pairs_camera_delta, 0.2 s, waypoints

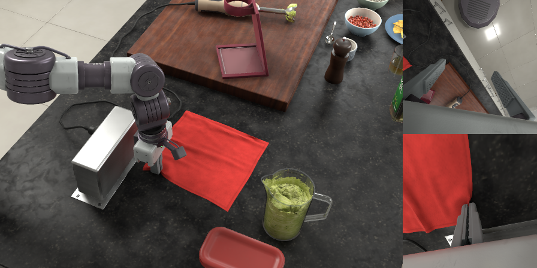R -111 94 1297, 1 68 73, -41 67 -62, 2. L -378 -472 1366, -3 67 74, -36 -70 62, 104. Camera 1025, 2 -67 -74

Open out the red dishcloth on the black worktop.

R: position x=+0 y=-3 z=-2 rotation rx=+0.1 ry=-0.1 rz=+0.0 grip=-2 | L: position x=+1 y=+0 z=+0
